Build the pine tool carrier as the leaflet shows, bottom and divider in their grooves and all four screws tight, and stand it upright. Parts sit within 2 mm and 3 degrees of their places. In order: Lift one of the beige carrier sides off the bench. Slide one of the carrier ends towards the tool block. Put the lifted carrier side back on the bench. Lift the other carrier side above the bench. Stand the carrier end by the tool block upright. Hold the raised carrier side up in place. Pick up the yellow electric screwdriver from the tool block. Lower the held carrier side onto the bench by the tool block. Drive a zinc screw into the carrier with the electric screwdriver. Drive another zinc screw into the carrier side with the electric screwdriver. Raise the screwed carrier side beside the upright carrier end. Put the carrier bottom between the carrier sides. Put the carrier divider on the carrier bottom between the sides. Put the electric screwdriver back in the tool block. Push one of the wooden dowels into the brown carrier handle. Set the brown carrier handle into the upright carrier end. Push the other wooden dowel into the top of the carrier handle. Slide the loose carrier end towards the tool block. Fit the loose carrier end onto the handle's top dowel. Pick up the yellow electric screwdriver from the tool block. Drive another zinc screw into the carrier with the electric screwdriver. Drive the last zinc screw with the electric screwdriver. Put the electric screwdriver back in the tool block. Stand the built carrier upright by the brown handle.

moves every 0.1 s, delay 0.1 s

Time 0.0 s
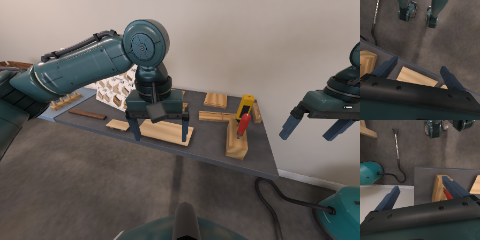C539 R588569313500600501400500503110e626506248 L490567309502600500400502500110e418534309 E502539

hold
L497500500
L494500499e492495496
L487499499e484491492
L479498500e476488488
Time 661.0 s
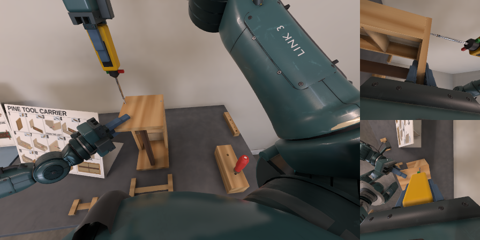C545 R450536348502600500490500599042e516501317 L459578330564501577499400503015e375550236 E474545

hold
hold
hold
hold
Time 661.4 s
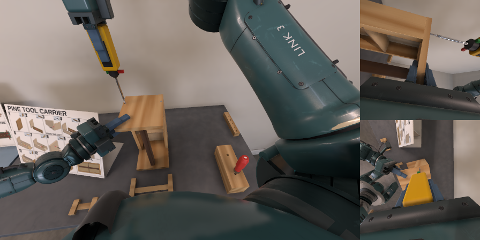C545 R450536348502600500490500599042e516501317 L459578330564501577499400503015e375550236 E474545

hold
hold
hold
hold
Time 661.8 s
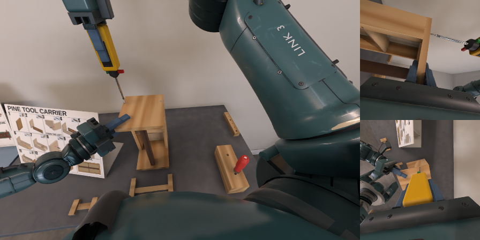C545 R450536348502600500490500599042e516501317 L459578330564501577499400503015e375550236 E474545

hold
hold
R499500499500500499500
hold
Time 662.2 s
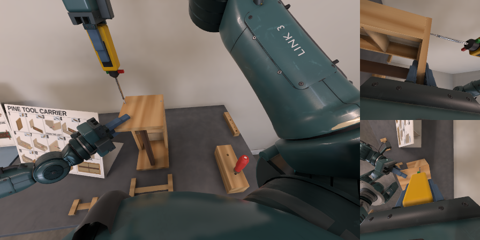C545 R450536348502600500490500599042e515501316 L459578330564501577499400503015e375550236 E474545

R499499500
hold
hold
hold
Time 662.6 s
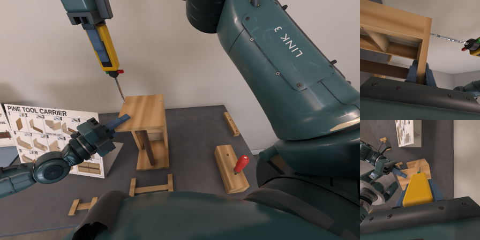C545 R450536348503600500490500599042e515501316 L459578330564501577499400503015e375550236 E474545

hold
hold
hold
hold
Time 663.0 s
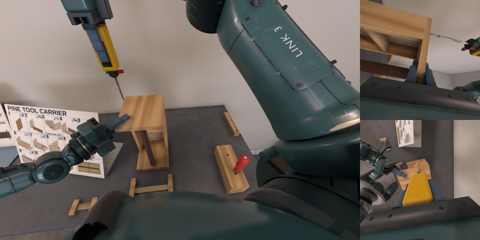C545 R450536348503600500490500599042e515501316 L459578330564501577499400503015e375550236 E474545

hold
hold
hold
hold
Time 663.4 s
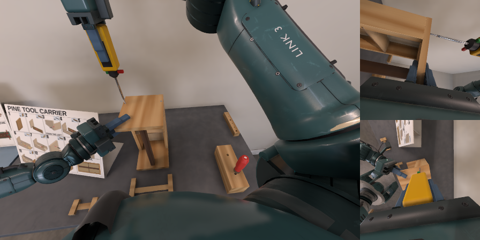C545 R450536348503600500490500599042e515501316 L459578330564501577499400503015e375550236 E474545

hold
hold
hold
hold
